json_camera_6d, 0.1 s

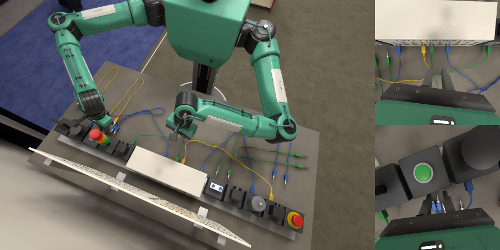R -399 26 819, -14 58 80, -86 -48 20, 28. L -39 62 712, -16 61 78, -85 -49 20, 21. Base. Camera 819, 2 -40 -91
{"right": {"position": [-0.399, 0.026, 0.819], "rotation": [-0.498, 0.657, -0.566, -0.856, -0.479, 0.196], "gripper": 0.028}, "left": {"position": [-0.039, 0.062, 0.712], "rotation": [-0.499, 0.630, -0.595, -0.851, -0.486, 0.198], "gripper": 0.021}, "base": [0.000, 0.000, 0.000]}

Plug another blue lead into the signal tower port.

{"right": {"position": [-0.411, 0.049, 0.831], "rotation": [-0.500, 0.651, -0.572, -0.854, -0.481, 0.198], "gripper": 0.028}, "left": {"position": [-0.037, 0.060, 0.712], "rotation": [-0.499, 0.629, -0.597, -0.851, -0.487, 0.198], "gripper": 0.021}, "base": [-0.001, 0.000, -0.002]}
